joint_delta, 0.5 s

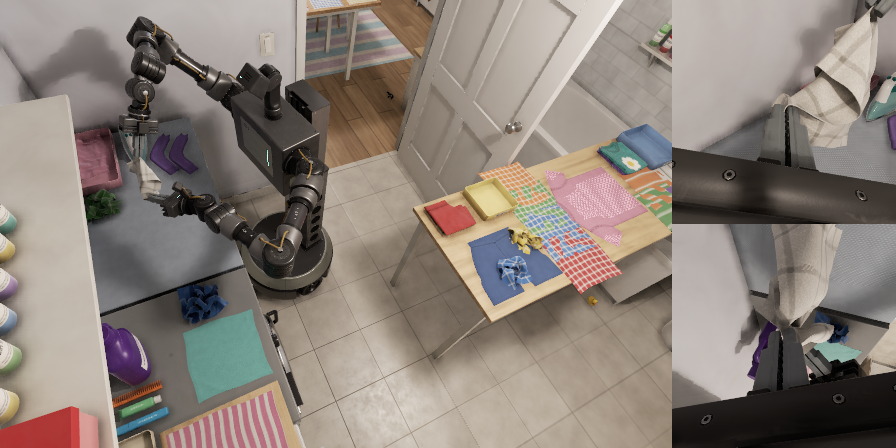R joints 139 31 -101 110 -62 18 89, 532 -113 1228, 47 35 -81, -88 8 -47, 2. L joints 93 42 -86 123 -17 -23 84, 567 24 1148, 55 -81 -17, -82 -50 -27, 2. Torso joints 680. Base. Camera 675 984 2238, -42 -38 -83, -77 64 9

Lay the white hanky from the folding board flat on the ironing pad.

R416556508541587456565501 L711447468445229637671501 B500500500
